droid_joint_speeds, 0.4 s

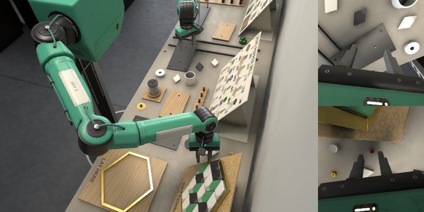R joints 71 40 -92 82 -114 79 -64, 661 -300 40, 7 -19 -98, -94 -35 0, 32. L joints 71 61 -89 130 72 -84 30, 418 249 131, 0 0 -100, -64 -77 0, 61. Torso joints 775. Base. Camera 764 -790 975, -31 57 -77, 92 37 -10

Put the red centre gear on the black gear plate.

[-0.08, -0.03, -0.02, -0.07, -0.05, -0.09, 0.01, 0.71, 0.00, 0.00, 0.00, 0.00, 0.00, 0.00, 0.00, 0.45, 0.000, 0.000, 0.000, 0.000]
